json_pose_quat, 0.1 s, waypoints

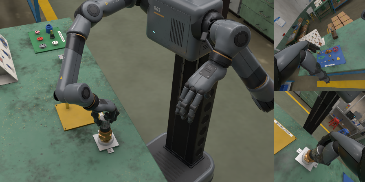R 497 28 121, 0 -1 -100, -98 20 0, 32, tips 16 22 124, 26 70 124, 6 71 124, -14 43 56. L 452 405 430, 0 0 -100, -100 0 0, 96, tips 17 13 122, 29 -106 123, 6 -107 125, -18 -107 121. Base. Camera 1122 857 1106, -54 -56 -63, -73 68 2
{"right": {"position": [0.497, 0.028, 0.121], "rotation": [0.002, 0.632, -0.775, 0.002], "gripper": 0.032, "thumb": [0.016, 0.022, 0.124], "index": [0.026, 0.070, 0.124], "middle": [0.006, 0.071, 0.124], "ring": [-0.014, 0.043, 0.056]}, "left": {"position": [0.452, 0.405, 0.430], "rotation": [0.001, 0.707, -0.707, 0.001], "gripper": 0.096, "thumb": [0.017, 0.013, 0.122], "index": [0.029, -0.106, 0.123], "middle": [0.006, -0.107, 0.125], "ring": [-0.018, -0.107, 0.121]}, "base": [0.000, 0.000, 0.000]}

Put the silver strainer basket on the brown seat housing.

{"right": {"position": [0.497, 0.026, 0.119], "rotation": [0.000, 0.229, -0.973, 0.002], "gripper": 0.018, "thumb": [0.019, 0.044, 0.117], "index": [0.025, 0.059, 0.122], "middle": [0.006, 0.060, 0.120], "ring": [-0.013, 0.042, 0.056]}, "left": {"rotation": [0.000, 0.707, -0.707, 0.000]}, "base": [0.000, 0.000, -0.001]}
